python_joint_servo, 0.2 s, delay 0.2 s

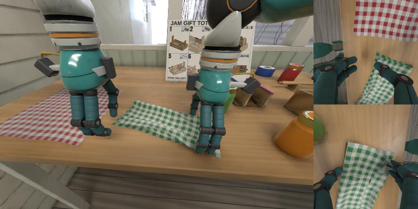R joints 82 44 -81 105 -96 79 79, 394 -82 18, -5 0 -100, -100 0 5, 110, tips 0 -65 145, 12 62 147, -12 64 146. L joints 85 57 -83 121 -96 77 82, 361 136 53, 0 0 -100, 100 0 0, 40, tips 0 29 146, 12 -28 147, -12 -28 147. Torso joints 485. Base. Head 5 35. Camera 196 8 219, 82 7 -57, 9 -100 0
right.servo_j([1.434, 0.766, -1.422, 1.838, -1.679, 1.378, 1.372])
right.gripper.move(0.110)
right.move_thumb(0.000, -0.065, 0.145)
right.move_index(0.012, 0.062, 0.147)
right.move_middle(-0.012, 0.064, 0.146)
left.servo_j([1.484, 0.992, -1.451, 2.109, -1.673, 1.347, 1.432])
left.gripper.move(0.040)
left.move_thumb(0.000, 0.029, 0.146)
left.move_index(0.012, -0.028, 0.147)
left.move_middle(-0.012, -0.028, 0.147)
torso.move(0.485)
base.move(0.000, 0.000, 0.000)
head.move(0.089, 0.612)

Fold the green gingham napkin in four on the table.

right.gripper.move(0.089)
right.move_thumb(0.000, -0.052, 0.147)
right.move_index(0.012, 0.052, 0.148)
right.move_middle(-0.012, 0.054, 0.148)
